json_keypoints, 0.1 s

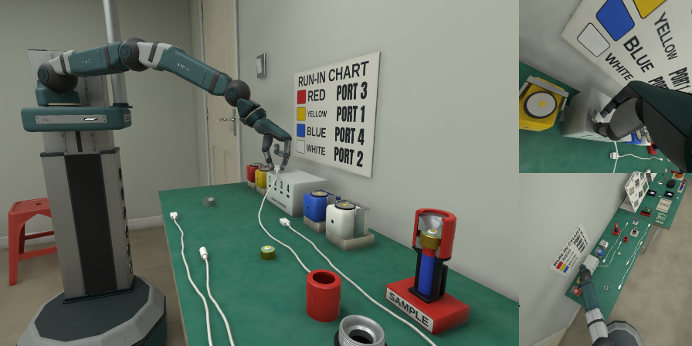R 505 651 907, 18 -6 -98, 36 93 1, 6, tips 15 31 124, 16 59 125, 7 45 63. Base. Camera 1272 363 1060, -94 28 -21, 29 96 -1
{"arm": {"points": [483.9, 658.4, 1025.3, 500.7, 639.0, 907.3, 510.1, 663.7, 907.6], "thumb": [15.3, 30.7, 124.2], "index": [15.9, 58.6, 125.0], "middle": [6.6, 45.5, 62.6]}, "base": [0.0, 0.0, 0.000]}

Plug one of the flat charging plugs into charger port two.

{"arm": {"points": [497.0, 655.5, 1024.4, 501.1, 642.7, 904.7, 510.8, 660.1, 904.8], "thumb": [15.3, 34.2, 123.2], "index": [16.4, 55.1, 124.2], "middle": [6.6, 44.5, 64.0]}}
